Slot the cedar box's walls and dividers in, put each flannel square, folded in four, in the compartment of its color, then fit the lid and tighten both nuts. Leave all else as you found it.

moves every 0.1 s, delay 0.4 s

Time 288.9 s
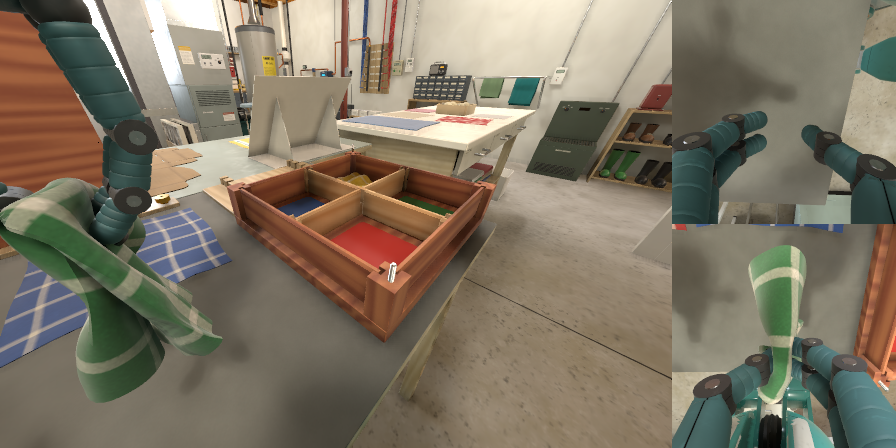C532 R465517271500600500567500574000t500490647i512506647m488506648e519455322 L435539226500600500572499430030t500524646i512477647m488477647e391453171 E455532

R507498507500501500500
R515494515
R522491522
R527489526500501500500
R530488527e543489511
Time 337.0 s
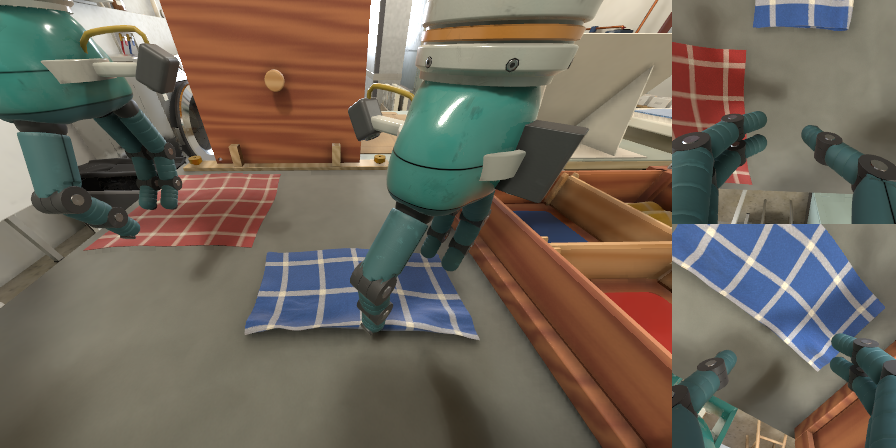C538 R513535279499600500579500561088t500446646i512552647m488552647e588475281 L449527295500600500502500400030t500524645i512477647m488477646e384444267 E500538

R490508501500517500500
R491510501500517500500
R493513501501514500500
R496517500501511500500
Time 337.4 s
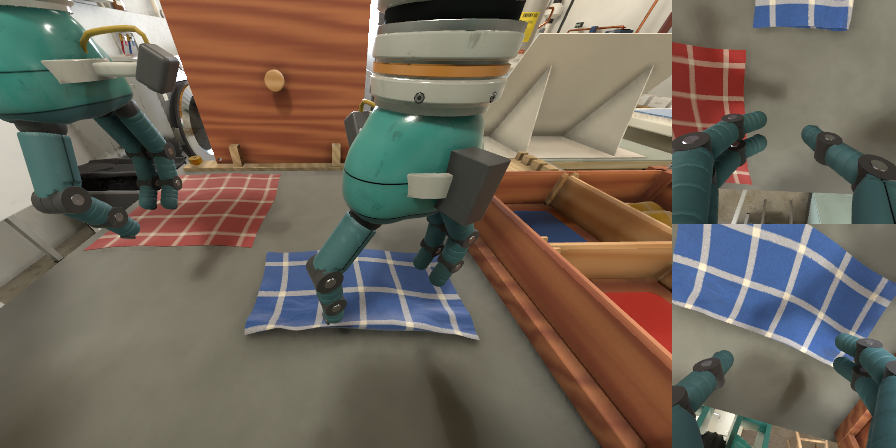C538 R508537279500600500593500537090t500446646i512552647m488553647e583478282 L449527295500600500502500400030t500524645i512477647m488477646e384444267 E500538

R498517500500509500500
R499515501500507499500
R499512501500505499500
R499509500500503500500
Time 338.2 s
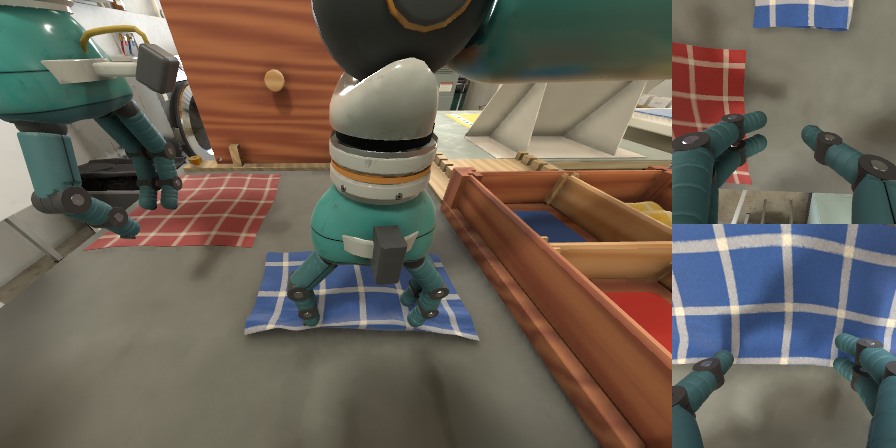C538 R504549280501600500600499508090t500446646i512552647m488553647e579487281 L449527295500600500502500400030t500524645i512477647m488477646e384444267 E500538

hold
R500502499
R500503500
R500503500
R500503500
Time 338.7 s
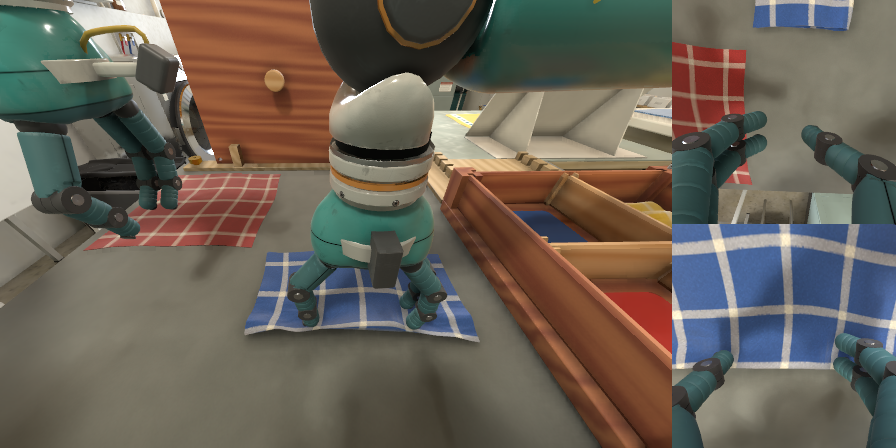C538 R504549280501600500600499507090t500446646i512552647m488553647e579487281 L449527295500600500502500400030t500524645i512477647m488477646e384444267 E500538

hold
hold
R501502500
Rt500500499
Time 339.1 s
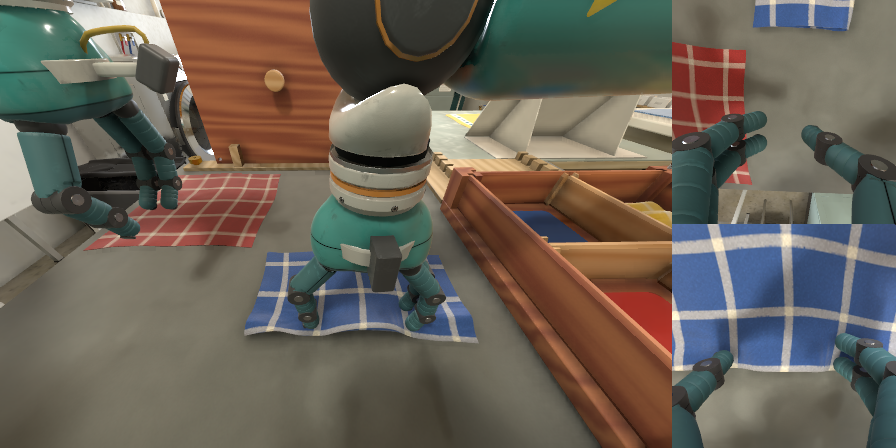C538 R504550280501600500600499507090t500446646i512553647m488553647e578487281 L449527295500600500502500400030t500524645i512477647m488477646e384444267 E500538

hold
R500501500
Ri500501500
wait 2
Rt500509501i500492500m500492500
Rt500513501i500488500m500488500
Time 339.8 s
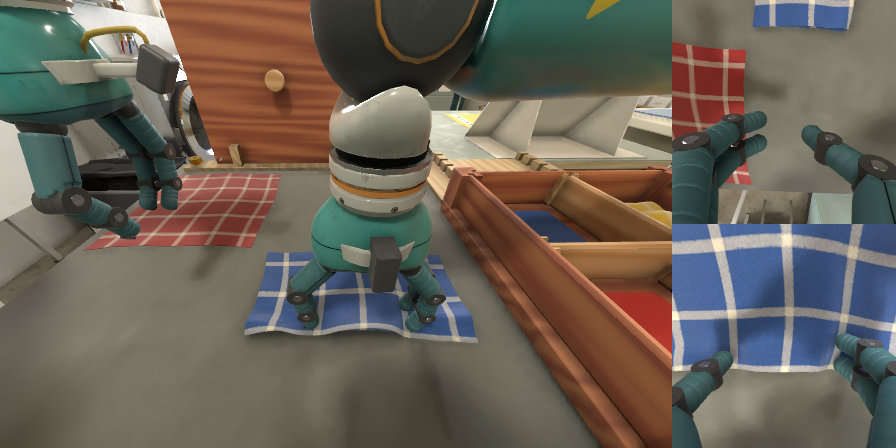C538 R504550280501600500600499507090t500446645i512553647m488553647e578488281 L449527295500600500502500400030t500524645i512477647m488477646e384444267 E500538

Ri500488500m500488500
R501502500i500488500m500488500
Rt500506500i500488500m500488500
Rt500506500i500488500m500488500 L500500500
R501501500t500508500i500488500m500488500
Rt500511500i500488500m500488500
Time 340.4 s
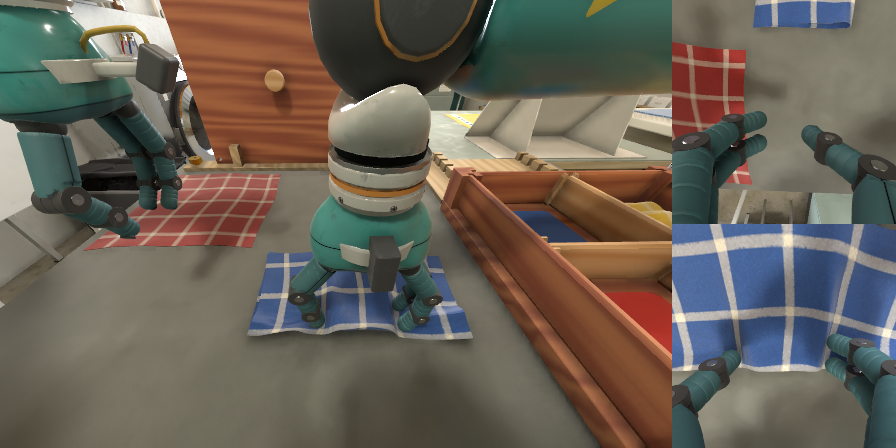C538 R504550280501600500600499507071t500454646i512542647m488542647e579487281 L449527295500600500502500400030t500524645i512477647m488477646e384444267 E500538

Rt500512500i500489500m500489500
Rt500512500i500495500m500494500
Rt500513500i500496500m500495500
Rt500504499i500497499m500496499
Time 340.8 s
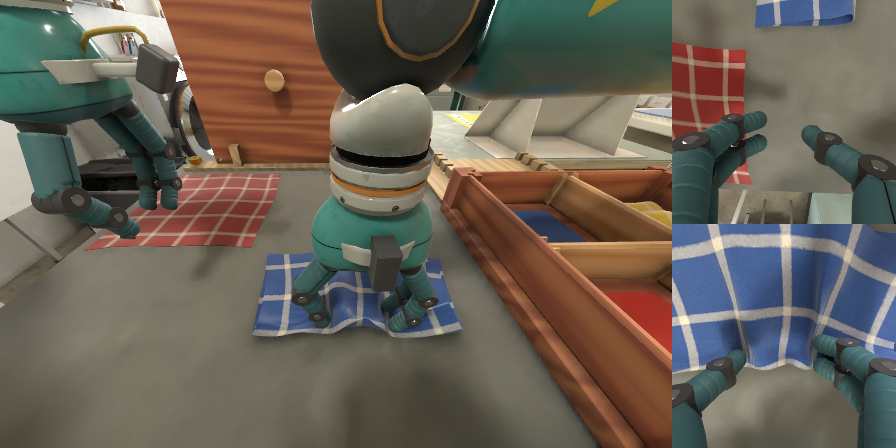C538 R504550280501600500600499507053t500460646i512530647m488530647e579487281 L449527295500600500502500400030t500524645i512477647m488477646e383444267 E500538

R501501500t500508497i500491498m500491498
Rt500512496i500487497m500487497
Rt500512496m500489497
Rt500509498i500492498m500492498
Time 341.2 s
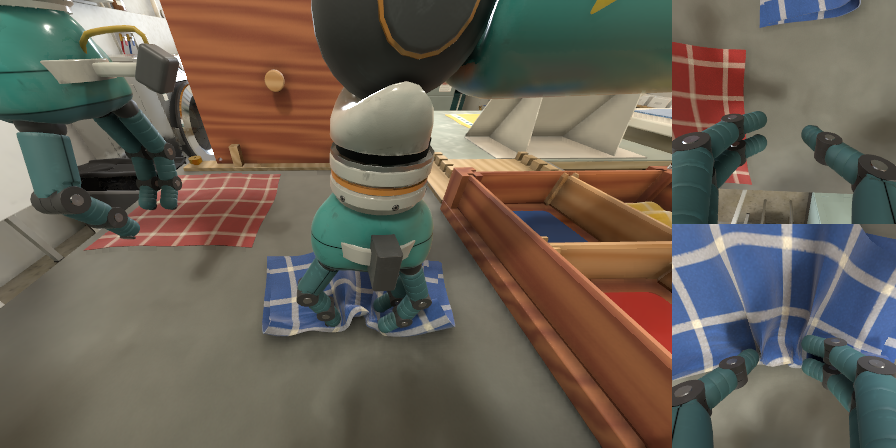C538 R504550280500600500600500507033t500472646i512522647m488522647e579487281 L449527295500600500502500400030t500524645i512477647m488477646e384444267 E500538

Rt500503500i500496500m500497500
Rt500499502i500499501m500499501
Rt500497502m500501501
hold
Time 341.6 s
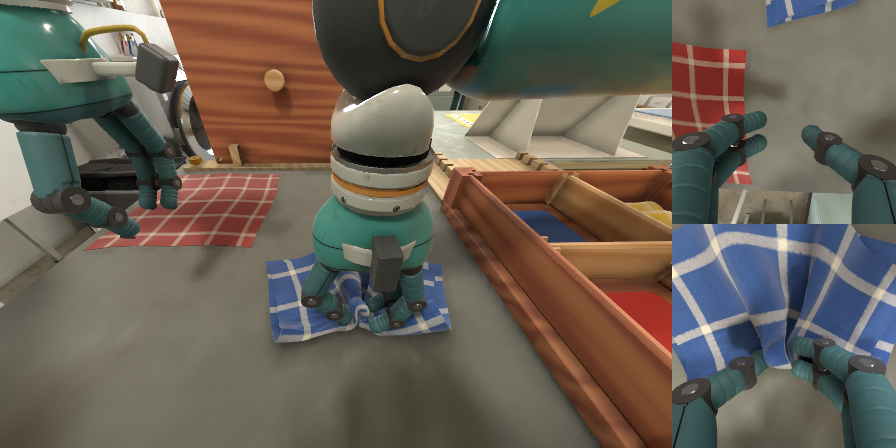C538 R505550280501600500600499507011t500483642i512511644m488510644e579487281 L449527295500600500502500400030t500524645i512477647m488477646e383444267 E500538

Rt500498501i500501501m500501501
hold
R500499500t500498501i500502501m500501501
R500497500t500493501i500509501m500509501
R499494500501499500500t500487501i500519501m500518501
R499491500t500486500i500521500m500521500
R499489501500499500500t500490500m500516500
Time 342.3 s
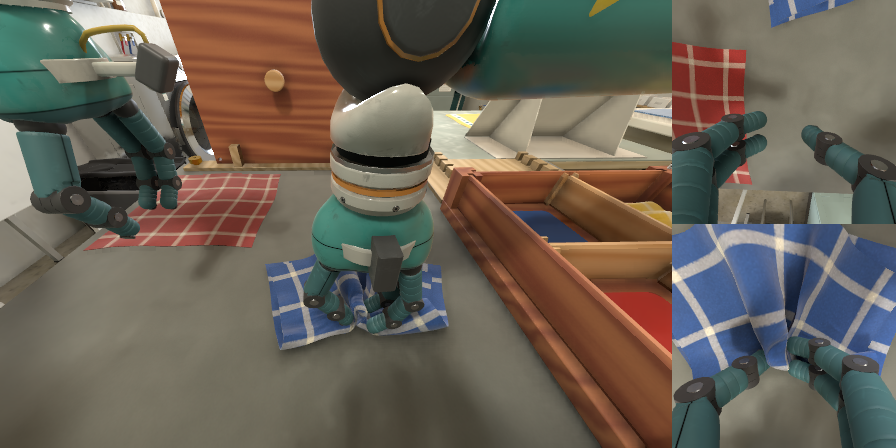C538 R504550280501600500600499507012t500482644i512510646m488511646e579487281 L449527295500600500502500400030t500524645i512477647m488477646e383444267 E500538

R499490505i500508500
R499492507
R498495509
R498496511
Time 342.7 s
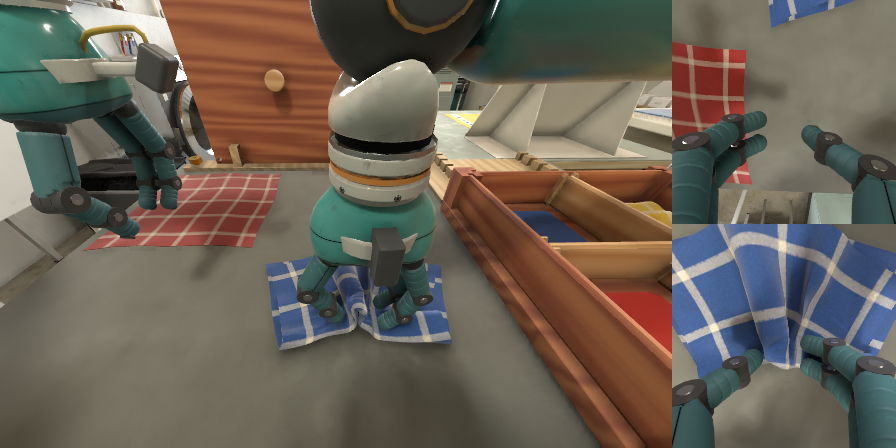C538 R504547280501600501600499508043t500468645i512529647m488528647e578485281 L449527295500600500502500400030t500524645i512477647m488477646e383444267 E500538

R498497511
R499498510
R499499507
R499500505
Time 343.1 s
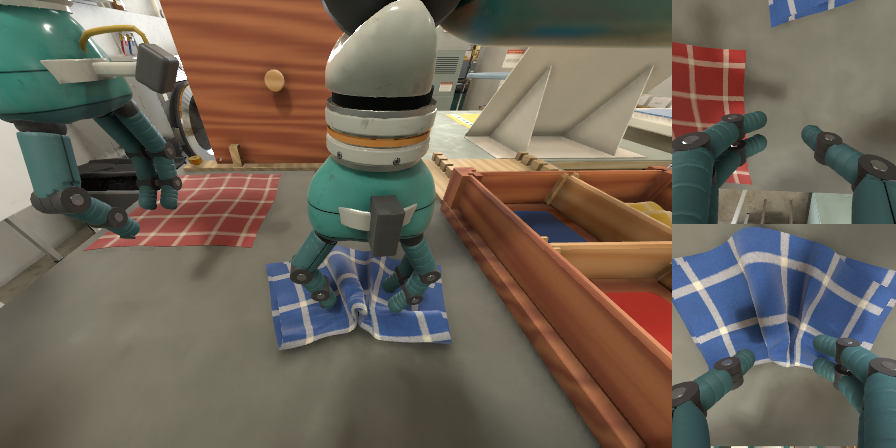C538 R504544283501600501600499508051t500465645i512533647m488534647e578483282 L449527295500600500502500400030t500524645i512477647m488477646e384444267 E500538

hold
R500500500
hold
hold
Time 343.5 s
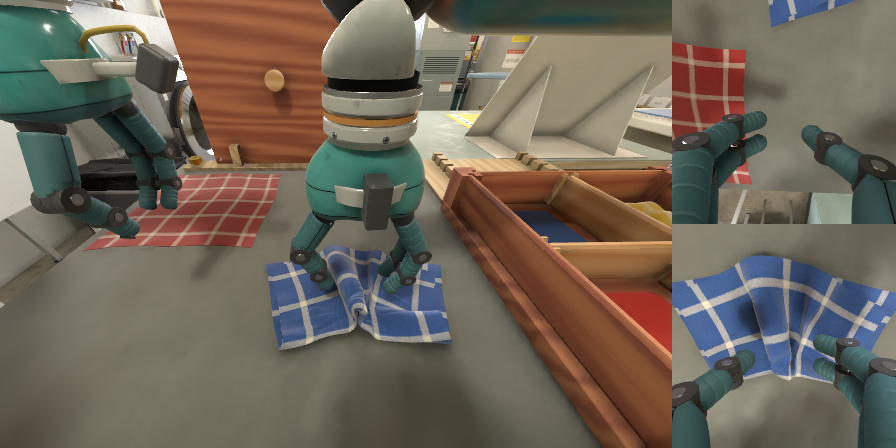C538 R503543287501600501600499508051t500465645i512533647m488534647e577482283 L449527295500600500502500400030t500524645i512477647m488477646e384444267 E500538

R500504500
R500509499
R500511499
R500510500
R501509500
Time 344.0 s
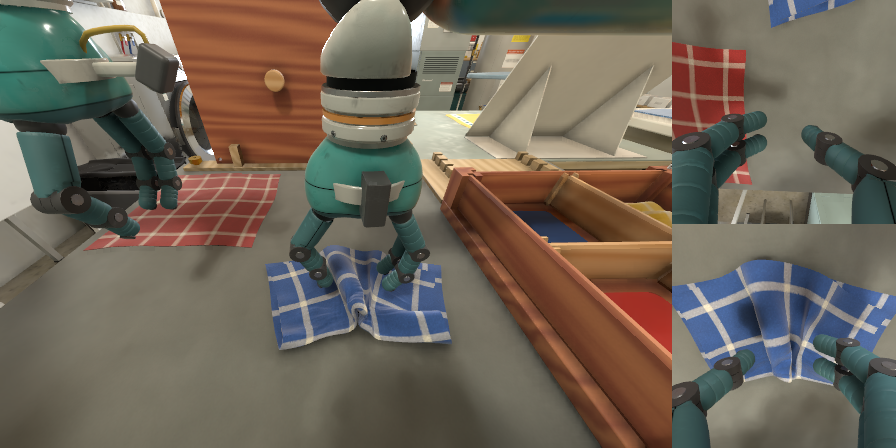C538 R503543287501600501600499508051t500465645i512533647m488534647e577483283 L449527295500600500502500400030t500524645i512477647m488477646e383444267 E500538

R501509500
R500506500
hold
hold
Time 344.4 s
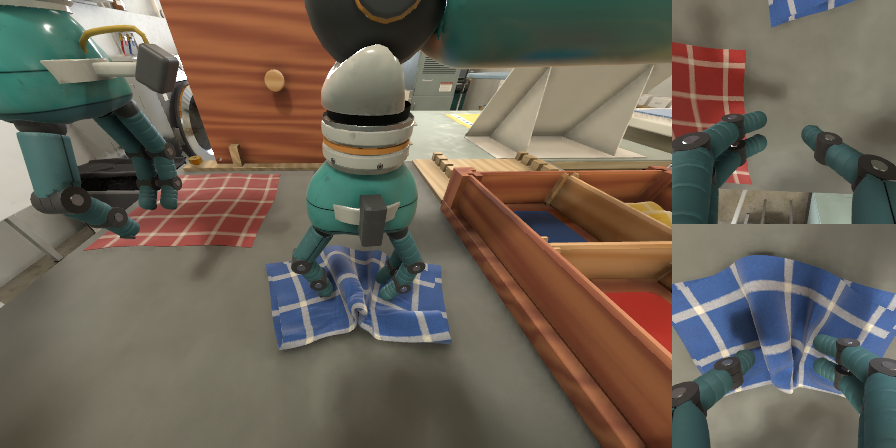C538 R503548287501600501600499509051t500465645i512533647m488534647e577485282 L449527295500600500502500400030t500524645i512477647m488477646e383444267 E500538

hold
Rt500505500i500495500m500495500
hold
Rt500505500i500495500m500495500
Rt500505500i500495500m500495500
Rt500505500i500495500m500495500
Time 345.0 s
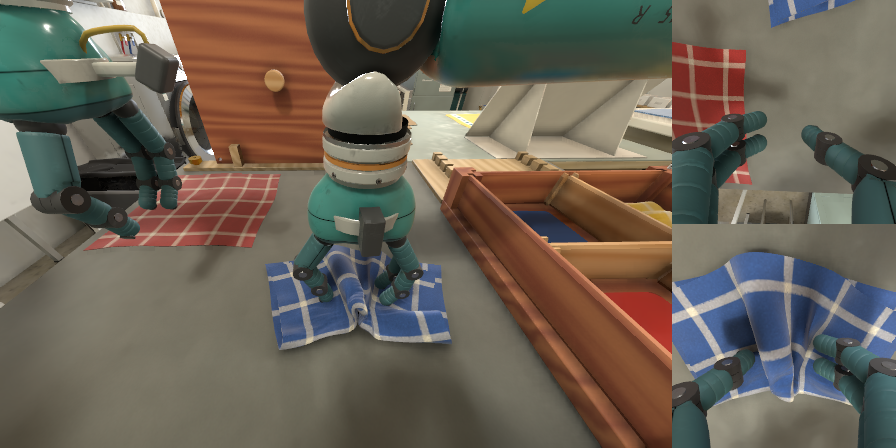C538 R503549287501600501600499508051t500465645i512533647m488534647e577486282 L449527295500600500502500400030t500524645i512477647m488477646e383444267 E500538

Rt500505500i500495500m500495500
Rt500505500i500495500m500495500
Rt500505500i500495500m500495500
Rt500505500i500495500m500495500
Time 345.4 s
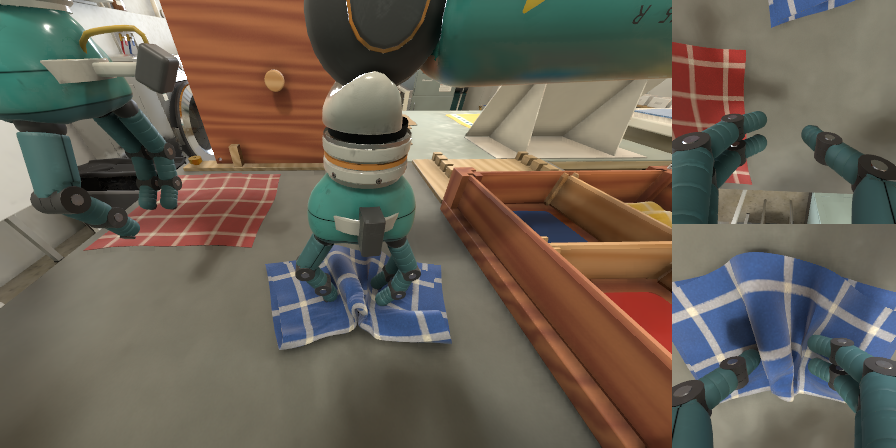C538 R503549287501600501600499508038t500472645i512527647m488528647e577486282 L449527295500600500502500400030t500524645i512477647m488477646e383444267 E500538

Rt500505500i500495500m500495500
Rt500505500i500495500m500495500
Rt500505500i500495500m500495500
Rt500505500i500494500m500495500
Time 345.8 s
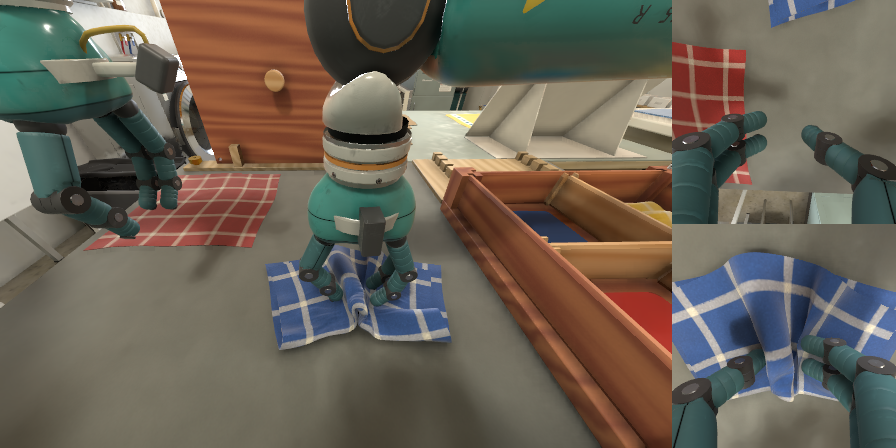C538 R503549287501600501600499508026t500478645i512521647m488522647e577486282 L449527295500600500502500400030t500524645i512477647m488477646e383444267 E500538

Rt500505500i500494500m500495500
Rt500505500i500494500m500495500
Rt500505500i500494500m500495500
Rt500505500i500494500m500495500
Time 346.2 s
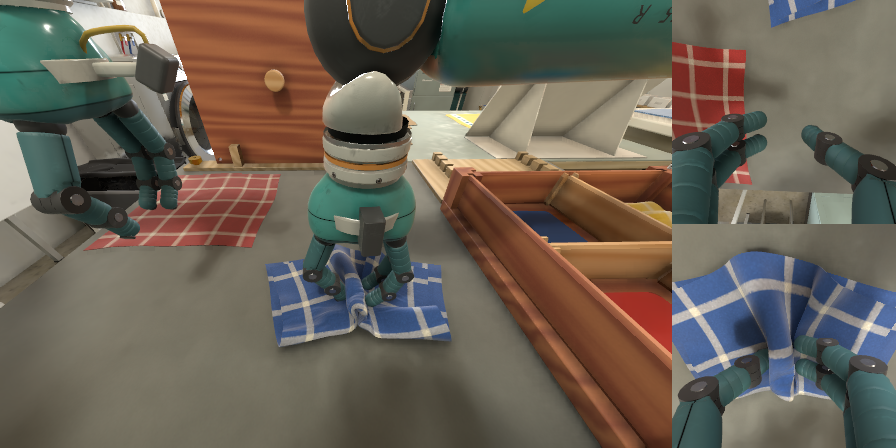C538 R503549287501600501600499508014t500484645i512516647m488516647e577486282 L449527295500600500502500400030t500524645i512477647m488477646e384444267 E500538

Rt500506500i500493499m500494500
Rt500502499i500492498m500493499
Ri500497499m500492499
Ri500499499m500492499
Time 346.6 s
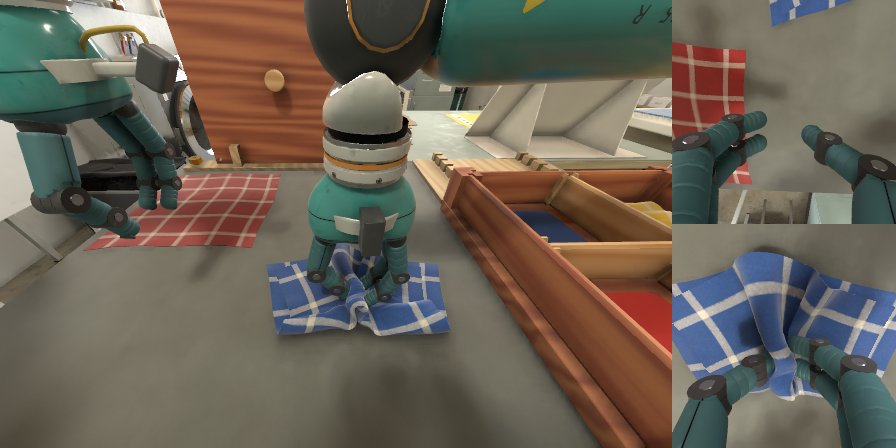C538 R503549287501600501600499508005t500488646i512511648m488511647e577486282 L449527295500600500502500400030t500524645i512477647m488477646e383444267 E500538

Rt500503499i500497499m500495499
Rt500510496i500492497m500494496
Rt500517493i500487495m500489494
Rt500523488i500483492m500484491
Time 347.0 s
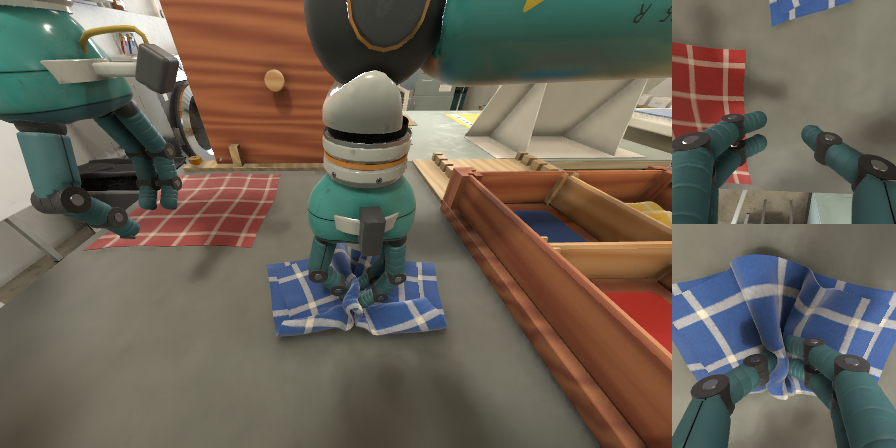C538 R503549287501600501600499508002t500488647i512508648m488507648e577486282 L449527295500600500502500400030t500524645i512477647m488477646e383444267 E500538

R500498500
R500496500t500521489
R500493501
R500490501
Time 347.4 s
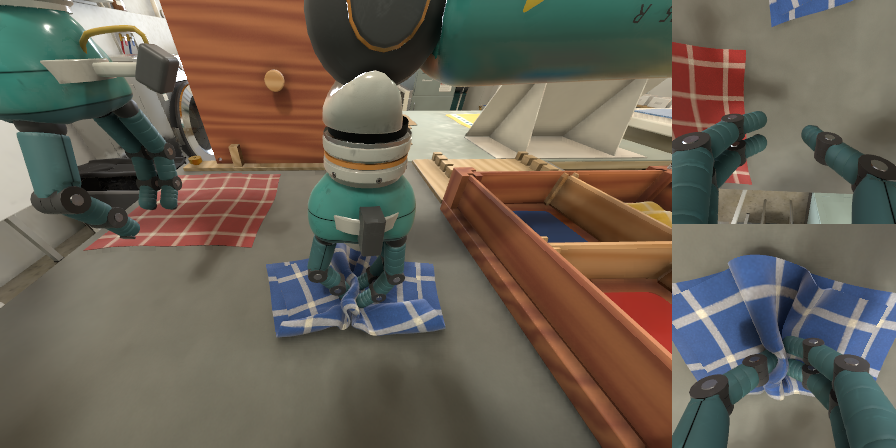C538 R503549287501600501600499508000t500489646i512506647m488506647e577486282 L449527295500600500502500400030t500524645i512477647m488477646e383444267 E500538

R500488501
R500488502
R500488502
R500488502
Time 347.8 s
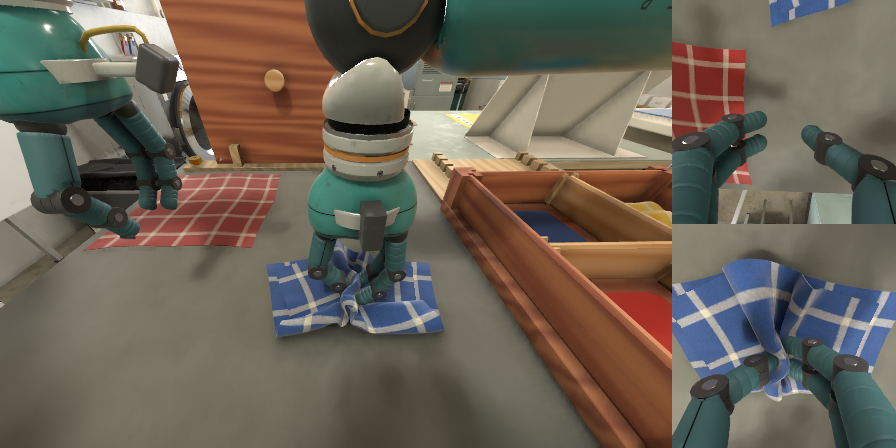C538 R503547287501600501600499508000t500490646i512506647m488506647e577484282 L449527295500600500502500400030t500524645i512477647m488477646e383444267 E500538

R500488502
R500488501500499501500
R500491501
R500494501
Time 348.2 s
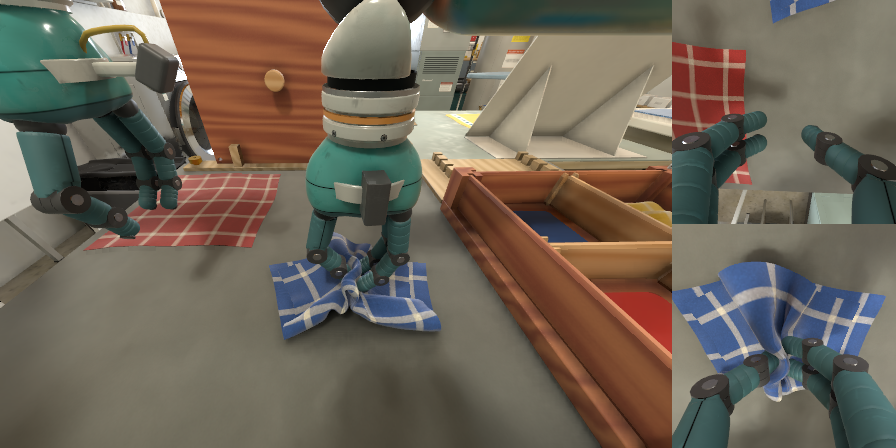C538 R503542288501600501600499508000t500490646i512506647m488506647e577481283 L449527295500600500502500400030t500524645i512477647m488477646e383444267 E500538

R501497501
hold
R500500500
hold
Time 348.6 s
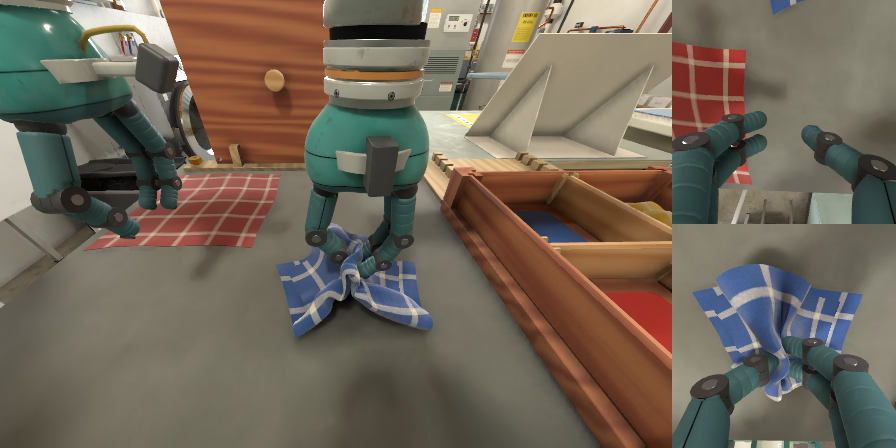C538 R503537289500600501600500509000t500490646i512506647m488506647e578479284 L449527295500600500502500400030t500524645i512477647m488477646e383444267 E500538

hold
R500495500
R500490500
R501485502
R501482503
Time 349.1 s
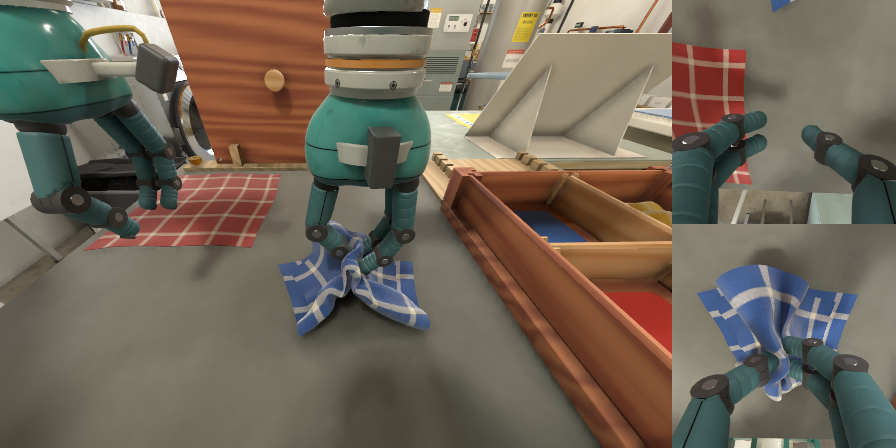C538 R503537289500600501600500509000t500490646i512506647m488506647e578479284 L449527295500600500502500400030t500524645i512477647m488477646e383444267 E500538

R501481502
R501482502
R502481502500502500500
R505482502500503500500
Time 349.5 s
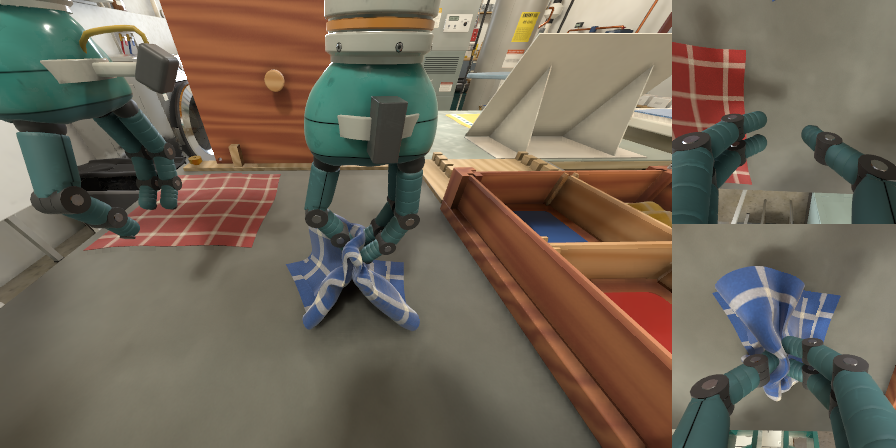C538 R503530289500600501600500509000t500490646i512506647m488506647e578475284 L449527295500600500502500400030t500524645i512477647m488477646e383444267 E500538

R507482501500504500500
R507482501500506500500
R509482501500506500500
R510483501500506500500
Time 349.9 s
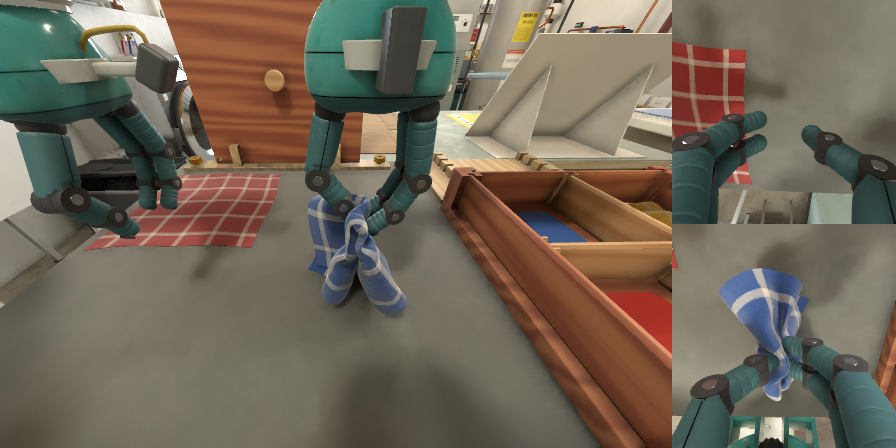C538 R505522290500600501600500507000t500490646i512506647m488506647e579471285 L449527295500600500502500400030t500524645i512477647m488477646e383444267 E500538

R509483500500506499500
R509484500499505499500
R508486500499505500500e508485498
R507488500500505500500e509480498
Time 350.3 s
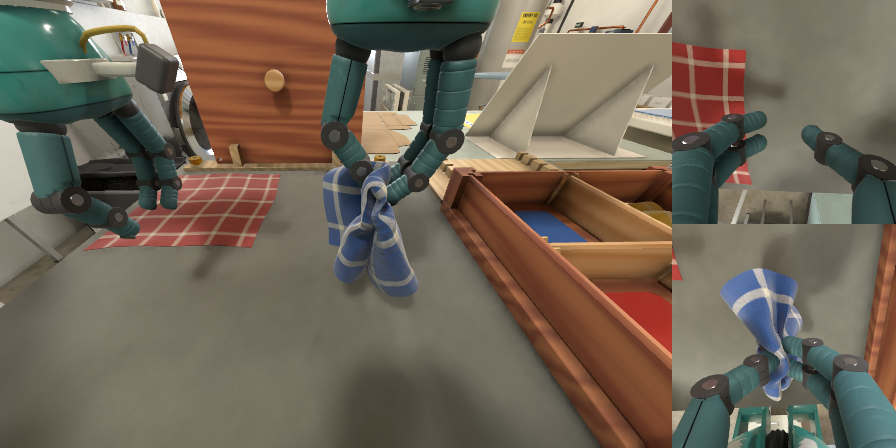C538 R509514291500600501600500498000t500490646i512506647m488506647e583466284 L449527295500600500502500400030t500524645i512477647m488477646e383444267 E500538

R505490500500504500500e506484498
R503493500
R502496501500501500500
R501499501
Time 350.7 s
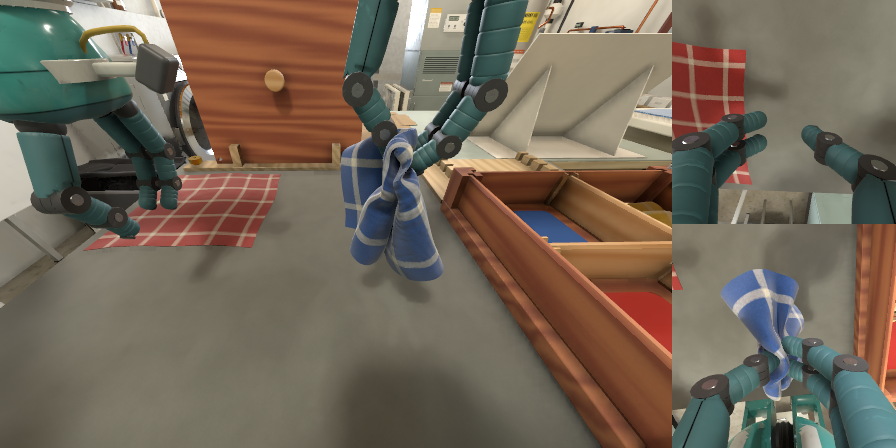C538 R512508291500600501600500490000t500490646i512506647m488506647e586460284 L449527295500600500502500400030t500524645i512477647m488477646e384444267 E500538

hold
hold
hold
hold
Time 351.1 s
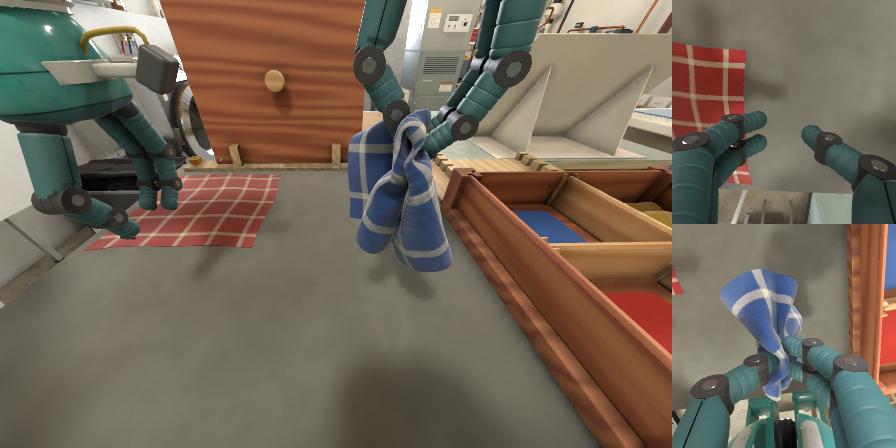C538 R513506291500600501599500488000t500490646i512506647m488506647e587458283 L449527295500600500502500400030t500524645i512477647m488477646e384444267 E500538

hold
hold
hold
hold
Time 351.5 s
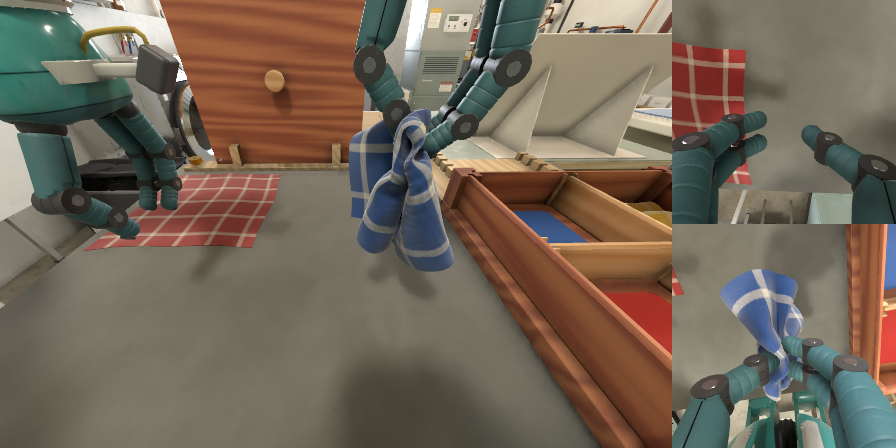C538 R513506291500600501599500488000t500490646i512506647m488506647e587458283 L449527295500600500502500400030t500524645i512477647m488477646e384444267 E500538

hold
hold
hold
hold
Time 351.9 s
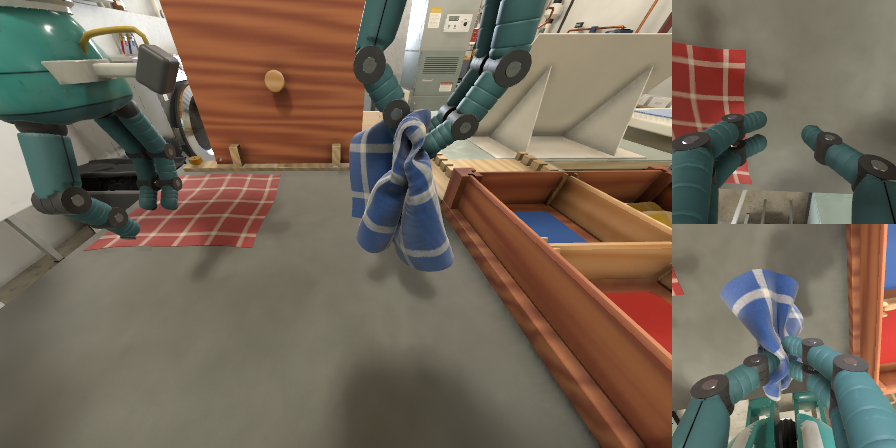C538 R513506291500600501599500488000t500490646i512506647m488506647e587458283 L449527295500600500502500400030t500524645i512477647m488477646e384444267 E500538

E492499
E468496
E435491
E403487
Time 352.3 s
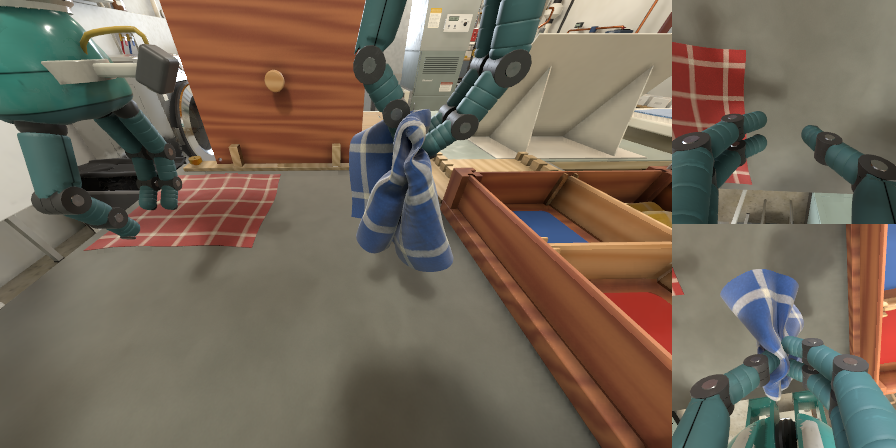C538 R513506291500600501599500488000t500490646i512506647m488506647e587458283 L449527295500600500502500400030t500524645i512477647m488477646e384444267 E500538

E382484
E378484
E390485
E418489
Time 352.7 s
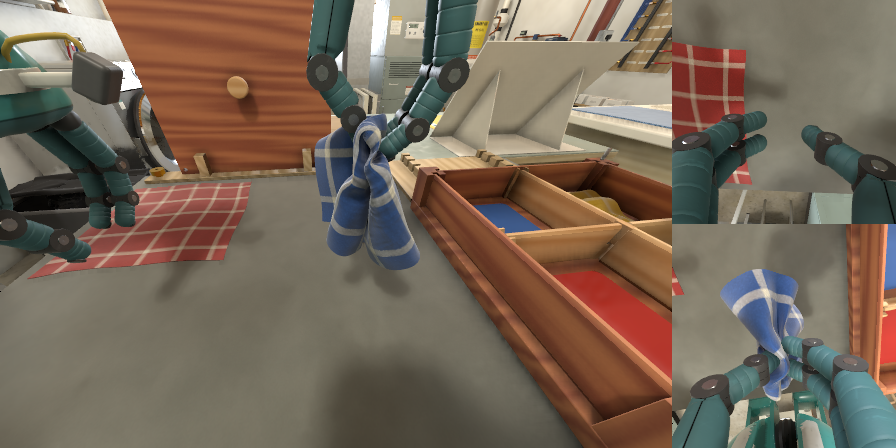C537 R505513297500600501600500499000t500490646i512506647m488506647e579465298 L441534294500600500513500401030t500524645i512477647m488477646e379451259 E487536

hold
hold
hold
hold
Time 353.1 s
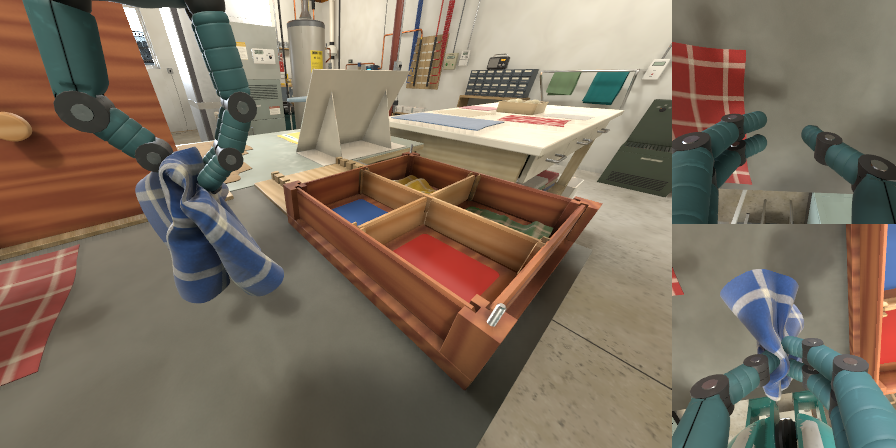C533 R474512289500600501587500548000t500490646i512506647m488506647e538463327 L419532255500600499560500420030t500524645i512477647m488477646e383450194 E459533

hold
hold
hold
R506498503500504500500
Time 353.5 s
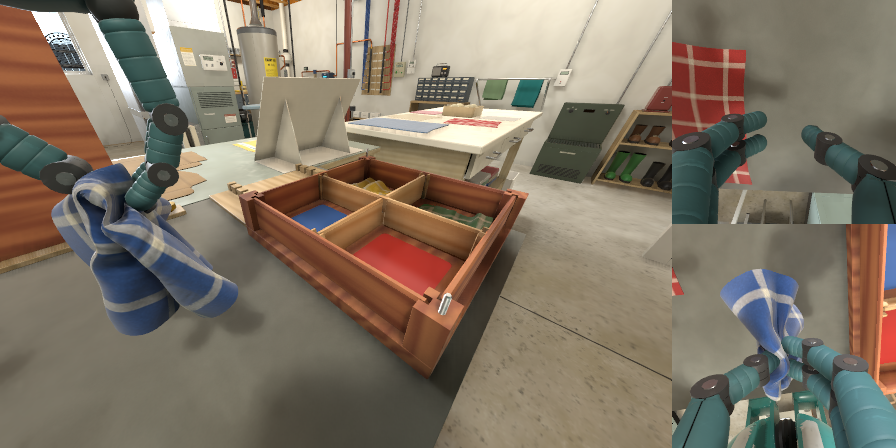C532 R466513284500600501579500561000t500490646i512506647m488506647e524464330 L417533242500600499571500430030t500524645i512477647m488477646e391451176 E455532

R512495507500508500500
R517493511500512500500
R520492513500516500500
R522492514500517500500
R522492515500517500500
R522493515500517500500
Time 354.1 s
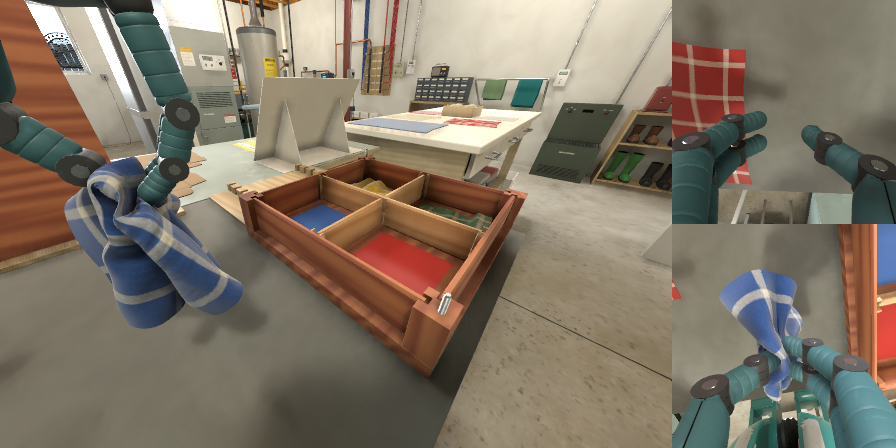C532 R470511286500600501584500555000t500490646i512506647m488506647e529463332 L417533242500600499572500430030t500524645i512477647m488477646e391451176 E455532

R523493514500517499500
R524494514500517499500
R523494513500517500500
R523496512500517500500
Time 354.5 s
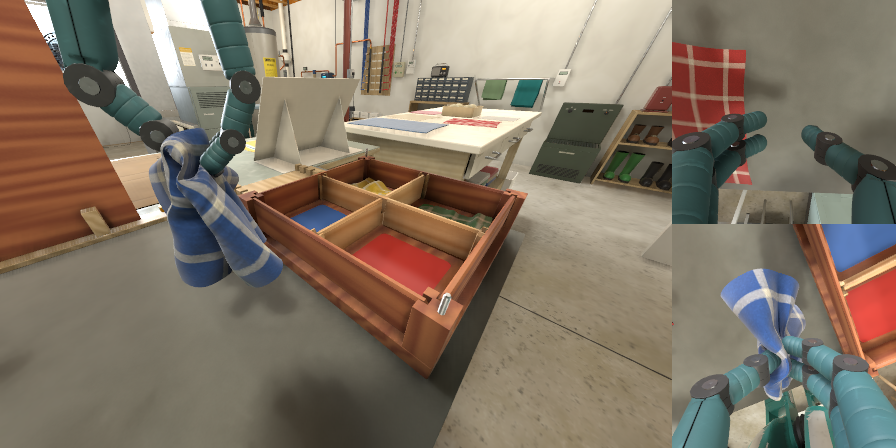C532 R479508292499600501595500531000t500490646i512506647m488506647e541460335 L417533242500600499572500430030t500524645i512477647m488477646e391451176 E455532

R523500511500516499500
R522502510500516499500
R522502509500517500500
R522502509500517500500
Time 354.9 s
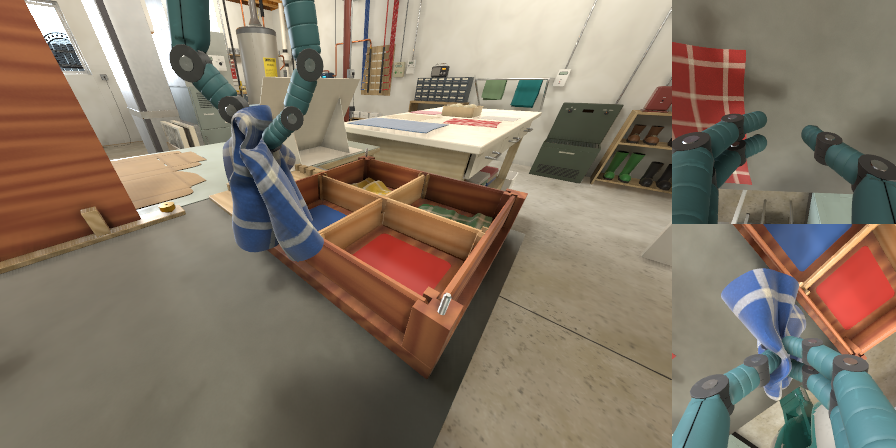C532 R490505298499600501600500506000t500490646i512506647m488506647e555457336 L417533242500600499572500430030t500524645i512477647m488477646e391451176 E455532

R522502509500517500500
R522502509500516499500
R522501509500516500500
R520501508500515500500
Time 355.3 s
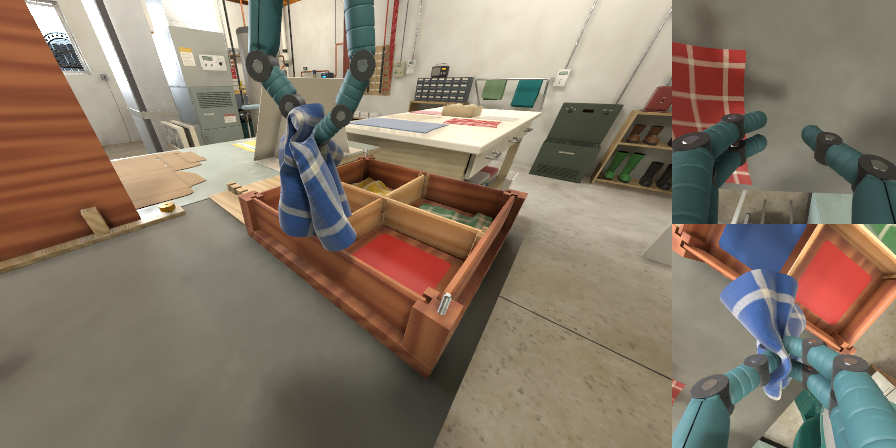C532 R500506302500600501598500480000t500490646i512506647m488505647e568455335 L417533242500600499572500430030t500524645i512477647m488477646e391451176 E455532

R517501507500513500500
R513501505500510500500
R510501504500507500500
R505501502500504499500
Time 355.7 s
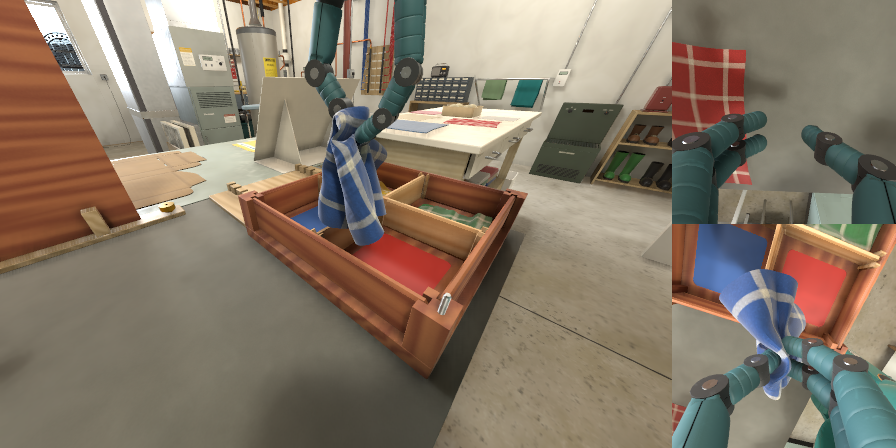C532 R509506306500600501590500456000t500490646i512506647m488505647e581452332 L417533242500600499572500430030t500524645i512477647m488477646e391451176 E455532

hold
R500500501500500500500
hold
hold
